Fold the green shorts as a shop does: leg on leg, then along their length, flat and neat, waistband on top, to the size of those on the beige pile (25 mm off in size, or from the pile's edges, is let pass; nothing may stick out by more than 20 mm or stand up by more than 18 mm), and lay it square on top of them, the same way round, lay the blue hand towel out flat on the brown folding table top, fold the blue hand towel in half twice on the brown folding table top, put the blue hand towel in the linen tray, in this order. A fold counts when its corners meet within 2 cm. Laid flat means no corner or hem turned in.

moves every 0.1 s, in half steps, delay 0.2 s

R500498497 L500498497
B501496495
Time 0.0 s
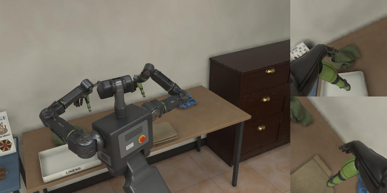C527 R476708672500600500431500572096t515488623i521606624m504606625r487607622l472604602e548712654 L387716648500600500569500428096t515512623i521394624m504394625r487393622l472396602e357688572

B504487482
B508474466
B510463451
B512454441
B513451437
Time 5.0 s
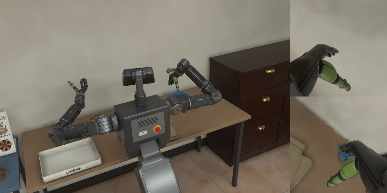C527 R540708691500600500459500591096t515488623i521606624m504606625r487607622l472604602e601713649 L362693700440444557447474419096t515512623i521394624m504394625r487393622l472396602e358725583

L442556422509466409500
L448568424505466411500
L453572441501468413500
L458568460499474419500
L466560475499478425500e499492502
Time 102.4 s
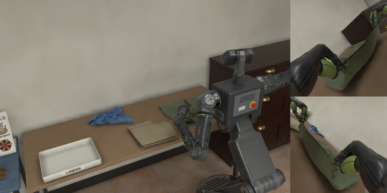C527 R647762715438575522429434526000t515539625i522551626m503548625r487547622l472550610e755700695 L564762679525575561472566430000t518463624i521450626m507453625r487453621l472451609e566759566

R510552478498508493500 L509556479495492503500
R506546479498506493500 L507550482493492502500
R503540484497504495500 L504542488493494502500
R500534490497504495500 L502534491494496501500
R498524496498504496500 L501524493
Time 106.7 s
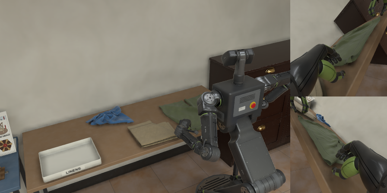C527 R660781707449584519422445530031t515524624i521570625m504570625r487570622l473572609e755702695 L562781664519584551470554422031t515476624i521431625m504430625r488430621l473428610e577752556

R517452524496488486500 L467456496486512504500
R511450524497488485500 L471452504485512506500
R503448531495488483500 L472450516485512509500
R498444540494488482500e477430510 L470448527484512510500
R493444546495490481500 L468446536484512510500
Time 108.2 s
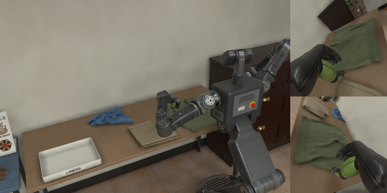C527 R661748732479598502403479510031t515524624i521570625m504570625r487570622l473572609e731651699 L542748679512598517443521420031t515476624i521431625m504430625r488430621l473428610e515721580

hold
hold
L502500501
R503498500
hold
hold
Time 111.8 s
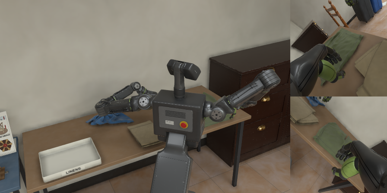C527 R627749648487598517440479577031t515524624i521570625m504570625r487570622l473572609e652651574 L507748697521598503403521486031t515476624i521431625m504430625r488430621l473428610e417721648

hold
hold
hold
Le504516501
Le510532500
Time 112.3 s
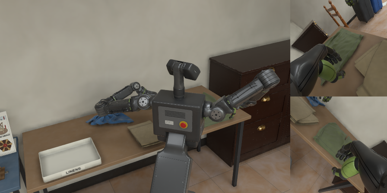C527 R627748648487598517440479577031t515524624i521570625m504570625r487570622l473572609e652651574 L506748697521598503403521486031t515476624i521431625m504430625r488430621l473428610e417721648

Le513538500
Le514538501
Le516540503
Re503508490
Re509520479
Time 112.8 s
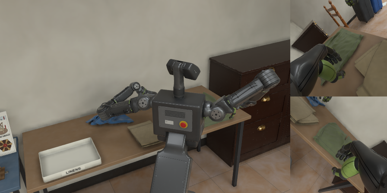C527 R627748648487598517440479577031t515524624i521570625m504570625r487570622l473572609e652651574 L506748697521598503403521486031t515476624i521431625m504430625r488430621l473428610e419729648

Re513524474
Re515524476
Re513524477
Re510526478
Re509526479
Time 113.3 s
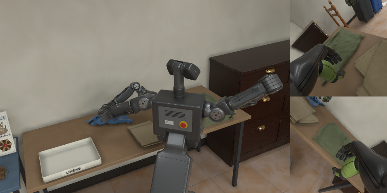C527 R627748648487598517440479577031t515524624i521570625m504570625r487570622l473572609e655656570 L506748697521598503403521486031t515476624i521431625m504430625r488430621l473428610e420732649

Re511526480
Re511526480
Re510526482
Re510528482
Re510530482
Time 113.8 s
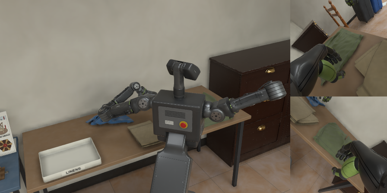C527 R627748648487598517440479577031t515524624i521570625m504570625r487570622l473572609e658663564 L506748697521598503403521486031t515476624i521431625m504430625r488430621l473428610e420732649

Re510530482
Re510532482
Re508534481
Re507536482
Re507540482
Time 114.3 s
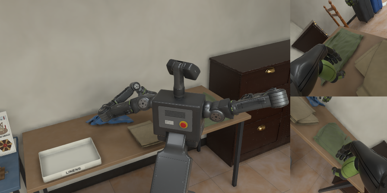C527 R627748648487598517440479577031t515524624i521570625m504570625r487570622l473572609e661671559 L507748697521598503403521486031t515476624i521431625m504430625r488430621l473428610e420732649

Re508540484
Re507540485
R499498502t500494500i500506500m500506500r500506500l500506500e506540489 L500500503t500502500i500498500m500498500r500498500l500498500
R491498505498494499500t500493500i500507500m500507500r500507500l500507500 L501500514499498502500e506506512
R481498513498488499500 L504498529499496502500
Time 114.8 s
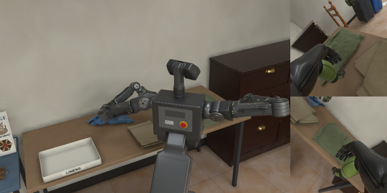C527 R627748648487598517440479577031t515524624i521570625m504570625r487570622l473572609e662682554 L507748697521598503403521486031t515476624i521431625m504430625r488430621l473428610e420732649

R471502520498480499500 L508498548500494503500
R461504525498474496500 L509500562499492504500
R457508527498472496500e520638560 L510502567499490504500e507456549
R458508530498472496500 L510504570499490504500e524500550
R458508530497470495500 L513506570500490503500
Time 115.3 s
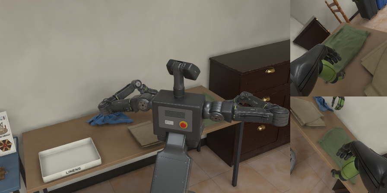C527 R619749653486598513428481566044t515517624i521577625m504577625r487577622l473579609e667700560 L508748709518598503404518481034t515478624i521429625m504428625r488428621l473427610e421725657

R455512527497468495500 L515510567500490503500
R451514525498468496500 L512514564499490504500
R450514524498468496500 L510512560501490506500
R448514522498468496500 L509512559501490506500
R448516522499468494500 L509514559499490504500
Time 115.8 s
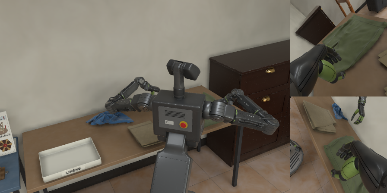C527 R607753660488599507411486543045t515517624i521577625m504577625r487577622l473579609e667729583 L511751727514599503405514472034t515478624i521429625m504428625r488428621l473427610e430730670

R451518522499466494500 L509514556499490504500
R454520519498466496500 L510514554501490506500
R455522517498468496500 L508518550501490506500
R453524516499470494500 L508522548499492504500
R455530515502470494500 L507530545499492504500
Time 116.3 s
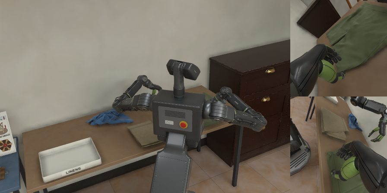C527 R594758667491600501401491513045t515517624i521577625m504577625r487577622l473579609e660738605 L514756743508600502408509463034t515478624i521429625m504428625r488428621l473427610e442735680

R457534514502470494500 L506538541499492504500
R459540513501468496500 L505546538501492506500
R459548513501468496500 L505554538501492506500
R460550511501470496500 L503556534499492504500
R463544511501474496500 L503552531499494504500
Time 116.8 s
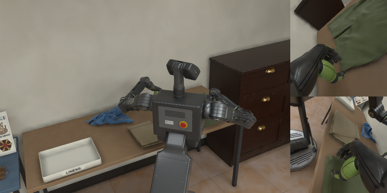C527 R582769671497600499402496483045t515517624i521577625m504577625r487577622l473579609e650743621 L515767756503600501410504456034t515478624i521429625m504428625r488428621l473427610e451738685

R469536506503478497500 L504542524500496503500
R477528502501484498500 L506532515500496503500
R487516500501490498500 L503520505
R494504498
L501498498
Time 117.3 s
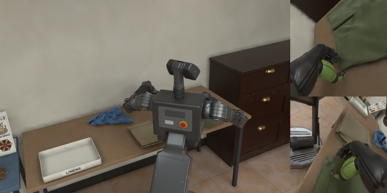C527 R574779674500600499407500463045t515517624i521577625m504577625r487577622l473579609e641747630 L516780763500600499413500452034t515478624i521429625m504428625r488428621l473427610e459741688

hold
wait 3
R503498497 L501492496
L502492494
hold
hold
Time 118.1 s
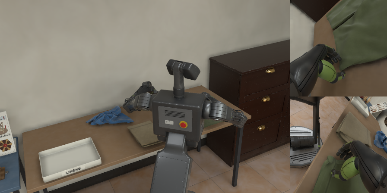C527 R574780674500600500407500462045t515517624i521577625m504577625r487577622l473579609e640747630 L516780763500600500413500451034t515478624i521429625m504428625r488428621l473427610e459741688

hold
R500504497 L504502498
R498510496 L507508498
R497516495 L507514498
R498518496 L507518498
R500518497 L507518498
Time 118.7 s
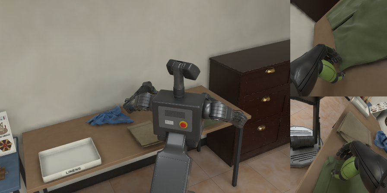C527 R573781673500600500407500462045t515517624i521577625m504577625r487577622l473579609e640747630 L517781763500600500413500451034t515478624i521429625m504428625r488428621l473427610e459741688

R498516499 L504516498
R498512499 L501512498
R501508498 L501508498
R501506498
L501500498
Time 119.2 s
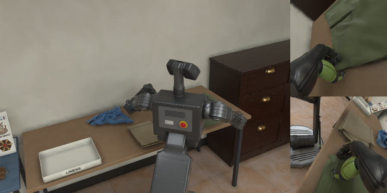C527 R573786673500600500407500462045t515517624i521577625m504577625r487577622l473579609e639749629 L518786763500600500413500451034t515478624i521429625m504428625r488428621l473427610e461743687

hold
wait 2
Rt500505500i500496500m500496500r500495500l500495500 Lt500495500i500505500m500504500r500504500l500504500
hold
Rt500505500i500496500m500496500r500495500l500495500 Lt500495500i500505500m500504500r500504500l500504500
Rt500504500i500496500m500496500r500494500l500495500 Lt500496500i500505500m500504500r500504500l500505500
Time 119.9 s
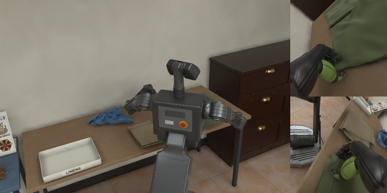C527 R573787673500600500407500462043t515518624i521576625m504576625r487576622l473578609e639749629 L518787763500600500413500451033t515477624i521430625m504429625r488429621l473427610e461743687

Rt500504500i500496500m500496500l500495500 Lt500496500i500505500m500504500r500504500l500505500
Rt500504500i500496500m500496500r500494500l500495500 Li500505500m500504500r500504500l500506500
Rt500504500i500496500m500496500r500494500l500495500 Lt500496500i500506500m500504500r500504500l500506500
Rt500505500i500496500m500496500r500494500l500495500 Li500506500m500504500r500504500l500506500
Rt500505500i500496500m500496500r500494500l500495500 Lt500496500i500506500m500504500r500504500l500506500
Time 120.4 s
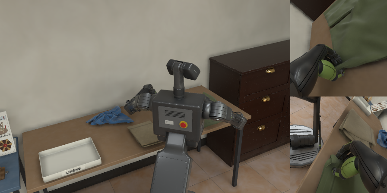C527 R573787673500600500407500462031t515523624i521569625m504569625r487567622l472569609e639749629 L518787763500600500413500451018t515470624i521438626m504436625r488436621l472435610e461743687

Rt500505500i500496500m500496500r500494500l500495500 Lt500496500i500506499m500504500r500505500l500506500
Rt500505500i500496500m500496500r500494500l500495500 Lt500496500i500507499m500504500r500505500l500506500
Rt500506500i500496500m500496500r500494500l500495500 Lt500495500i500507499m500504500r500505500l500506500
Rt500506499i500495500m500496500r500494500l500495500 Lt500494500m500504501r500505500l500506499
Rt500507499i500495500m500495500r500494499l500495500 Lt500493500i500506499m500504501r500505500
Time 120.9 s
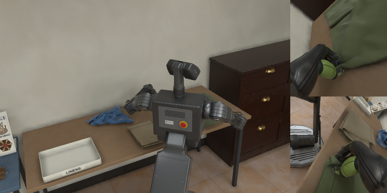C527 R573787673500600500407500462020t515529625i521564625m504563625r487558622l472561609e639749629 L518787763500600500413500451008t515466625i521445626m504442625r488443621l472445610e461743687

Rt500506500i500495500m500495500r500493499l500495500 Lt501492499i500506498m500505500r500505500
Ri500495500m500495500l500495500 Lt501490499m500506499r500505500
Rt500505500i500495500m500495500l501495500 Lt501492499m500506499r500504500
Rt500507499i500494500m500495500l501495500 Lt502490497i499504499m500502499
Rt500508500i500494500m500495500 Lt503477491i498512496m501506497
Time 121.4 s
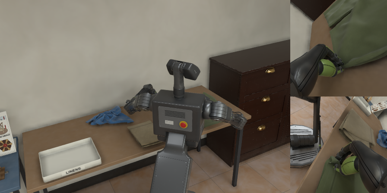C527 R573787673500600500407500462006t515535625i521557626m504556625r487549622l472553609e639749629 L518787763500600500413500451000t514463626i522449626m504448626r488450622l472451609e461743687

Rt500504499i500493499m500494500 Lt505466484i497518492m501509495
Ri500492498m500493499 Lt505463482i497520491m501510495
R501502498t501513496m500496498
Rt502527491i498488495m500494496 Lt506464482
Rt504538483i497483492m501492494
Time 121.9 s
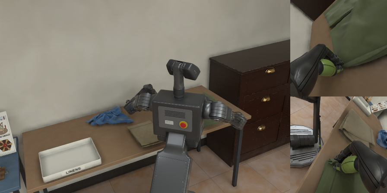C527 R573787673500600500407500462002t515534626i522552626m504552627r487548621l473548609e639749629 L518787763500600500413500451000t513460625i522449626m503449626r488453622l472451609e461743687

Rt504540481i497480491m501490494
Rm501489494
hold
Rm501488494
hold
R500496497 L497494497
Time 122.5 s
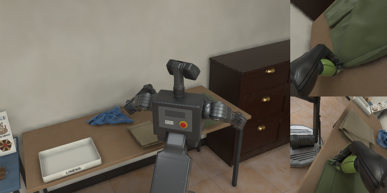C527 R573787673500600500407500462000t515537626i523552626m503554626r487548621l473548609e639749629 L518787763500600500413500451000t513460625i521449626m503449626r488453622l472451609e461743687

R497492497 L493488497
R494486495 L487484494
R491480492 L485480493
R489482491 L481480492
R488486490 L478484492
R485492490 L474490491
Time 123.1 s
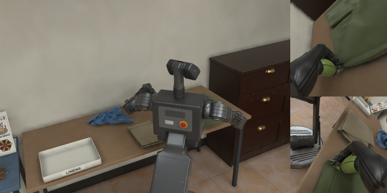C527 R571784673500600500407500462000t515538626i523552626m504554626r487548621l473548609e639749630 L515784762500600500413500451000t513460625i521449626m503449626r488453622l472451609e459743687

R483494489 L469492490
R483496489 L470492489
R483496489 L472494487
R484498487 L470496486
R486498489 L471494484
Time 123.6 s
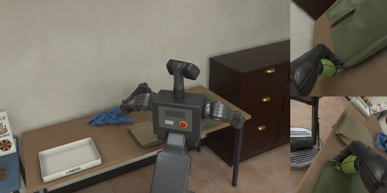C527 R567782671500600500407500462000t515538626i523552626m504554626r487548621l473548609e638749631 L508782761500600500413500451000t513460625i521449626m503449626r488453622l472451609e453741684

R488498490 L477496487
R489498491 L480498489
R492498494 L489498494
hold
hold
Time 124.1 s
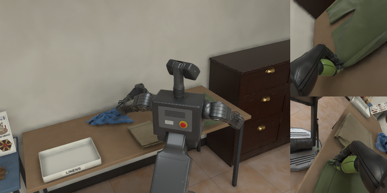C527 R563782669500600500407500462000t515538626i523552626m504554626r487548621l473548609e636750631 L501782757500600500413500451000t513460625i521449626m503449626r488453622l472451609e447741680

R503498497
hold
hold
R506488505499502502500 L503492500500498500500
R511478514500506503500 L506488502
R515468523502510504500 L509484508501498498500
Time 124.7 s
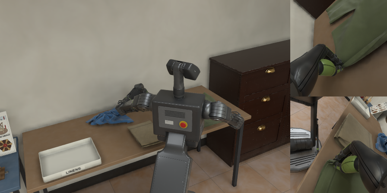C527 R563782668500600500407500462000t515538626i523552626m504554626r487548621l473548609e636750631 L500782757500600500413500451000t513460625i521449626m503449626r488453622l472451609e447740680

R520462526501510506500 L510480510501496498500
R524456530501512506500 L511478514501494498500
R528454533501512506500 L513478516
R526452534501514506500 L513476516503496500500
R523452535501514506500 L513476516503494500500
